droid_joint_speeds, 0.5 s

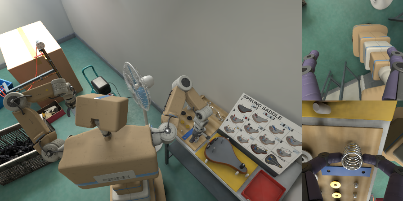R joints 108 22 112 133 59 -7 -2, 139 -506 42, 0 0 -100, -54 84 0, 31, tips 0 -25 130, 0 23 130. L joints 134 34 -105 117 -84 36 -100, 331 238 264, 0 0 -100, 0 -100 0, 126, tips 0 75 146, 0 -74 147. Torso joints 497. Base. Camera -414 -197 1203, 63 -3 -77, -13 -99 -7

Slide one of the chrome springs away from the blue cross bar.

[0.01, 0.10, -0.03, -0.36, -0.02, 0.19, 0.56, 0.87, 0.000, 0.000, 0.000, 0.000, 0.000, 0.000, 0.00, 0.00, 0.00, 0.00, 0.00, 0.00, 0.00, 0.00, 0.000, 0.000, 0.000, 0.000, 0.000, 0.000, 0.000, 0.000, 0.000, 0.000]
